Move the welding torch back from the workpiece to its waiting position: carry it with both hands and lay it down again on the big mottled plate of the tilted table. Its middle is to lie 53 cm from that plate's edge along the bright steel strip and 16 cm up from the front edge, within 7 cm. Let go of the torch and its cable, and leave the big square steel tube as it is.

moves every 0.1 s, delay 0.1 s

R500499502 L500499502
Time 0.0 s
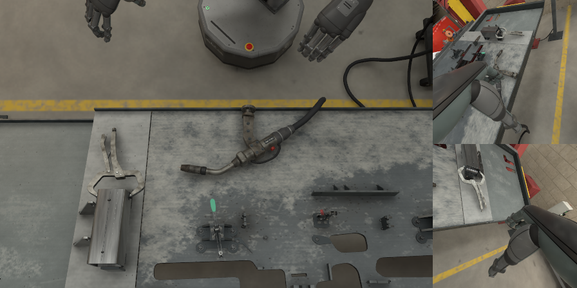C583 R438717364500600500429500430114t518487647i525624648m505625649r485625645l467623622e455725440 L571721355500600500571500570114t518513647i525376648m505376649r485375645l467377622e657714397

hold
Li501500500r500512501l500503502
Li502500500m501500500r500549492l502526508
Li503500500m502500500r502570465l507563495
Lm503500500r503560437l509572462
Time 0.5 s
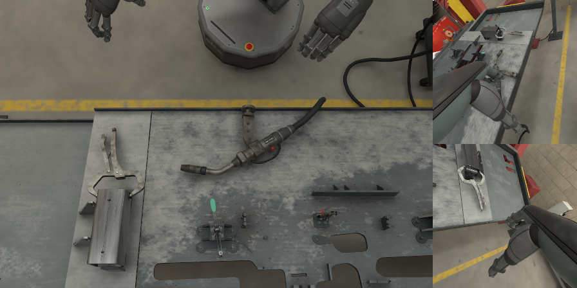C583 R438717364500600500429500430114t518487647i525624648m505625649r485625645l467623622e455725441 L571721355500600500571500570114t518513647i526376649m505376649r485393645l467384626e657714397

Lm502500500r503529448l505545444
Ll502513455
Ll500500484
Lr500499494l501500494
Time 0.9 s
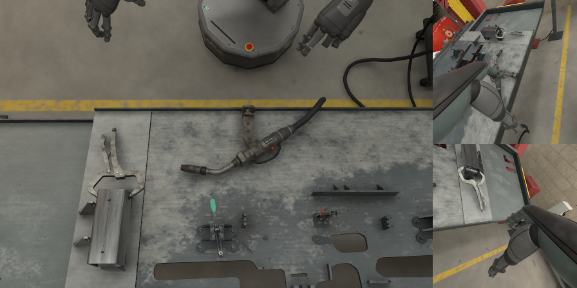C583 R438717364500600500429500430114t518487647i525624648m505625649r485625645l467623622e455725441 L571721355500600500571500570114t518513647i528376648m508376649r488453584l474454577e657714397

Lr500499495
Ri501500500r500488501l500497501 Ll501500498
Ri502500500m502500500r500451492l502474508 Ll500500499
Ri503500500r502430465l507437495
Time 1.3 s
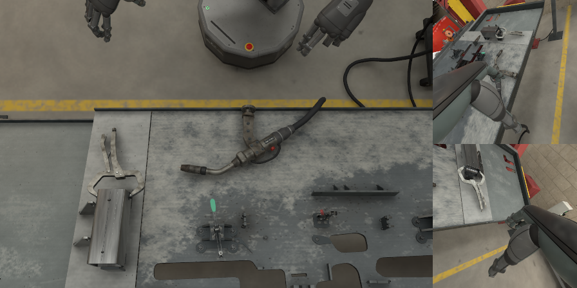C583 R438717364500600500429500430114t518487647i525624648m505625649r485623645l467622623e455725441 L571721355500600500571500570114t518513647i528376648m508376649r488452579l475454571e657714397

Rm502500500r503440437l509428462
Rr503472444l505454445
Rm501500500l502487455
Rl500502484
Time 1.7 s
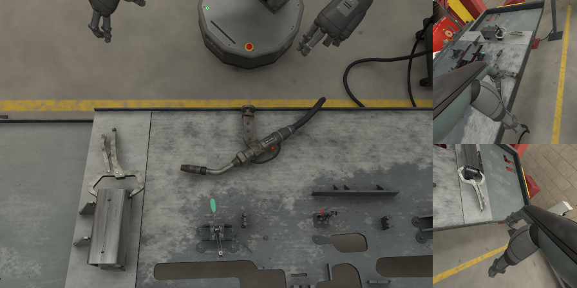C583 R438717364500600500429500430114t518487647i528624648m507625649r488548588l475545591e455725441 L571721355500600500571500570114t518513647i528376648m508376649r488452579l475454571e657714397

Ri500499500r500500498l501501494 Li500501500
R501500500499500500500t500503501i500494501m500496500 L497501496497499500500t500496501i500506501m500504500
R503502498499499500500t500507501i500491501m500493500 L493505487494498499500t500493501i500509501m500507500
R505505494498499500500t500510501i500489500m500490500 L488511475489497498500t500490501i500511500m500510500
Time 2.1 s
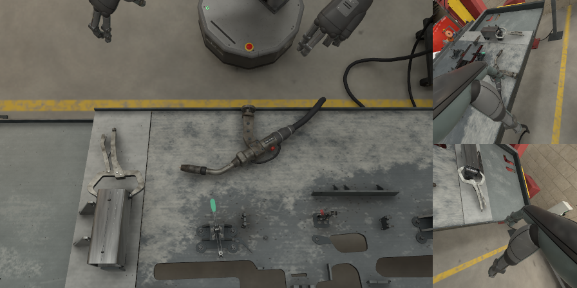C583 R438717364500600500429500430114t518488647i528622649m508624649r488548579l475547572e455725441 L571721355500600500571500570114t518512647i528378649m508376649r488452579l475454571e657714397

R507507491497498500500t500511500i500489500m500489500 L484515465484497497500t500490500i500511500m500511500
R509508489496498499500t500511500i500490500m500489500 L480517460480498497500t500490500i500510500m500511500
R510509487496497499500t500511500i500490500m500489500 L477516457477499497500t500489500i500510500m500511500
R511510487495497499500t500511500i500489500m500489500 L474514459475501497500t500489500i500511500m500511500
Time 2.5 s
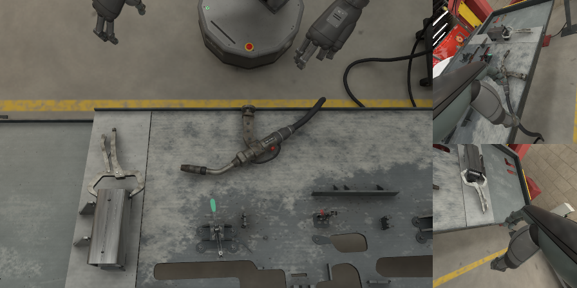C583 R440719361500600497430498428090t518501648i528607649m507611649r488548579l475547572e456728439 L567725344503599484569509572090t518499648i528393649m508390649r488452579l475454571e655713395

R511510486495497500500t500511500i500489500m500489500 L473511461475503498500t500489500i500504500m500511500
R510510486495497500500t500510500i500489500m500489500 L473508466475506498500t500496500i500504500m500505500
R510510486495497499500t500510500i500495500m500489500 L472506469475507498500t500497500i500503500m500504500
R511510486495497499500t500509500i500495500m500495500 L472503473475509498500t500501500i500499500m500501500
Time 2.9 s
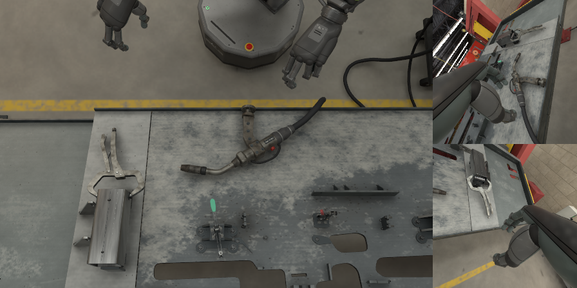C583 R443723355501600492433494426063t518514648i528594649m507597649r488548579l475547572e456733437 L558730328506591458571526566068t518487648i528401649m508402649r488452579l475454571e652712392

R511510487495497499500t500502500m500495500 L471501476476510498500t500492500i500503500m500505500r500500499l500500499
R510510487495497500500t500503500m500498500 L470499480477512498500t500499500i500501500m500501500r500499500l501500500
R510509486495497500500i500498500m500497500r500500499l500500499 L471497482478513498500t500498500m500502500r500499500
R510509486495497499500t500509499i500495499m500495499r500500497l500500497 L471496485478513497500m500499500r500500501l500500501
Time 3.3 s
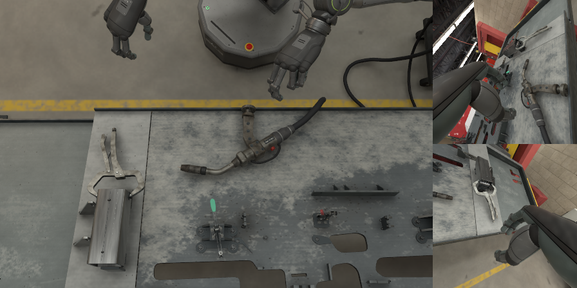C583 R447727349502599486436490424050t518521648i528589649m507589649r488548579l475547572e457739434 L547730317502574432579541546061t518484648i528404649m507405649r488452578l475454571e648711389

R510510486495497499500t500501500i500499500m500499500r501500500l500500499 L472495486478514496500
R510510486495497499500i500501500m500501500r500500501 L473495487479514495500
R510510487495497500500 L474494488480515494500
R512511484494496499500 L474499487482516494500
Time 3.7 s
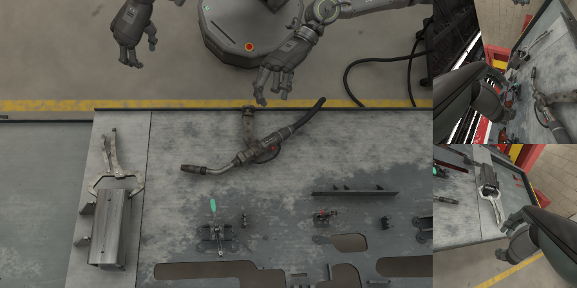C583 R451730343503598480438487422046t518524648i528587649m507588649r488548578l474547570e458743433 L537728311493555417587545522062t518484648i528404649m508405649r488452579l474454571e645709387

R514514481493496499500 L473506486485518492500
R517517475491495499500 L473518481492519493500
R520522470489494499500 L475528475501519493500
R521523469489493499500 L481529473507518496500
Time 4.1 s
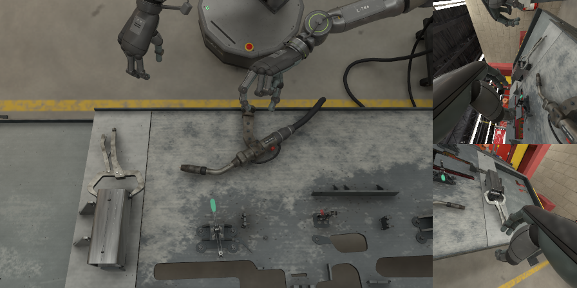C583 R455734336505596474441482421047t518523648i528588649m507588649r488548579l474547570e459749431 L528729306482543412592540501062t518484648i528404649m508405649r488452579l474454571e641708385

R519521472489493499500 L489522475509516497500
R516518476490494499500 L495513479508514499500
R516516478490494499500 L498505481507512500500
R517518474489493498500 L499498484506515501500
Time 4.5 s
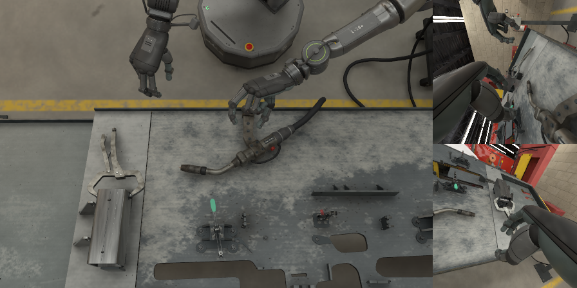C583 R461742325508593463448472419047t518523648i528588649m507588649r488548579l474547570e462759428 L522738297468551421592536486062t518484648i528404649m508405649r488452579l474454571e633705382

R519522470487492498500 L499491489505519502500
R520524469486492498500 L502489498503522501500
R519523472487492499500 L505491507500522499500
R515517478489493499500 L509498512495520495500
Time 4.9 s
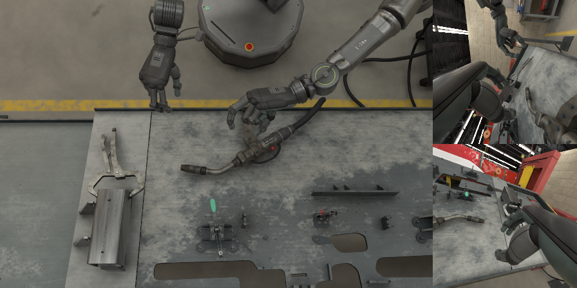C583 R467749315513587452454463419047t518523648i528588649m507588649r488548579l474547570e465768427 L520737293452556432587538470062t518484648i528404649m508405649r488452579l474454571e628705379

R511512484491495499500 L512506514491517490500
R508510488492496499500 L514513512489515486500
R507509489493497499500 L516517510488514484500
R506508490494497499500 L518520509488514483500
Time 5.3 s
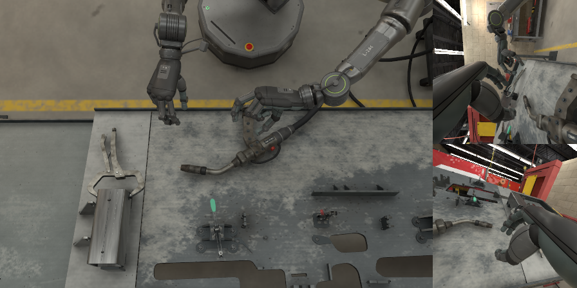C583 R472754307518581444460454421047t518523648i528588649m507588649r488548579l474547570e467775426 L523739297443555439581527449062t518484648i528404649m508405649r488452579l474454571e629707377

R507508490494496499500 L521522509489513482500
R508508491494496499500 L524523508489513482500
R507508491494496499500 L526524508490512481500
R506509490494496499500 L528525506490512480500
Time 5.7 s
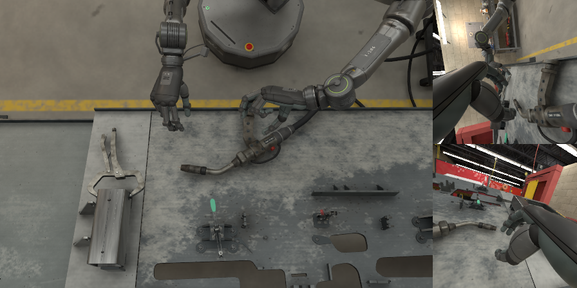C583 R475757303521577439463449423047t518523648i528588649m507588649r488548579l474547570e468778426 L530746299445558440575503434062t518484648i528404649m508405649r488452579l474454571e631709377

R506508490493496499500 L530525505491512480500
R506508491493497499500 L532524504492511480500
R506508491493497499500 L533523503493510480500
R506507492494497499500 L532520502493508481500
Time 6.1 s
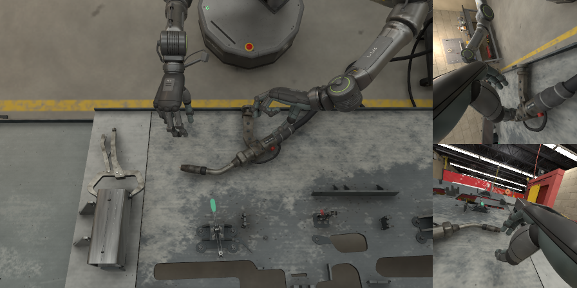C583 R477760298524572435466444425047t518523648i528588649m507588649r488548579l474547570e469781426 L540756300449563441562479425062t518484648i528404649m508405649r488452579l474454571e633711376

R505506493495497500500 L528517501494506484500
R504504495496497500500 L523513500496505487500
R503503497497498500500 L518509500497503490500
L512504501498502493500
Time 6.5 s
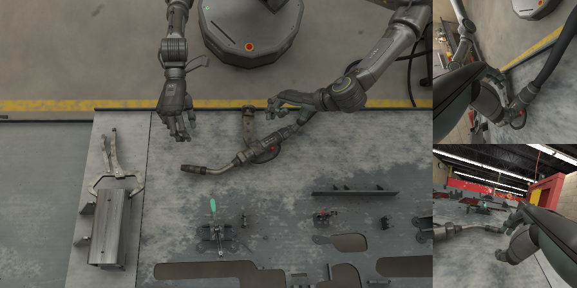C583 R479762295527568432468439427047t518523648i528588649m507588649r488548579l474547570e470783426 L550762300456567440550463422062t518484648i528404649m508405649r488452579l474454571e636714375

hold
hold
hold
L500499502
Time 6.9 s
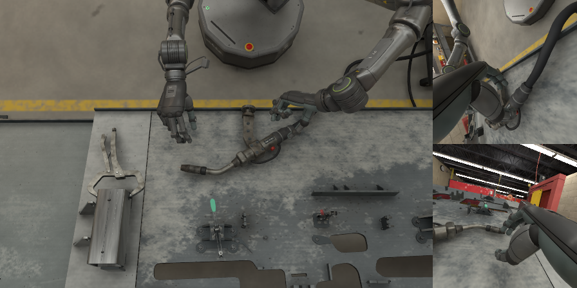C583 R479763294528567431469438428047t518523648i528588649m507588649r488548579l474547570e470783426 L553764299459569440546459422062t518484648i528404649m508405649r488452579l474454571e636714375

hold
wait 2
R501497503 L501498504
R501497504
L501498504
